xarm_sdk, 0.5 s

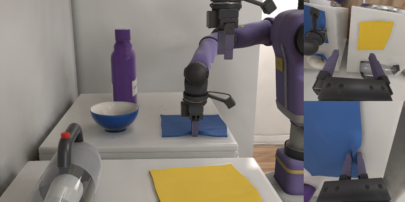R 371 96 14, 0 -14 -99, 3 99 -14, 11. L 328 276 271, 0 0 -100, 0 100 0, 68. Camera 488 1072 381, 1 -96 -27, -100 0 -2
right.set_servo_cartesian([371.1, 95.6, 14.1, -172.1, 0.0, 178.4])
right.set_gripper_position(143)
left.set_servo_cartesian([327.7, 276.3, 270.9, -180.0, 0.0, -180.0])
left.set_gripper_position(850)

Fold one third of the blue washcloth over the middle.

right.set_servo_cartesian([371.2, 92.3, 13.8, -171.7, 0.1, 178.4])
right.set_gripper_position(70)
left.set_servo_cartesian([327.8, 276.6, 270.8, -180.0, 0.0, -180.0])
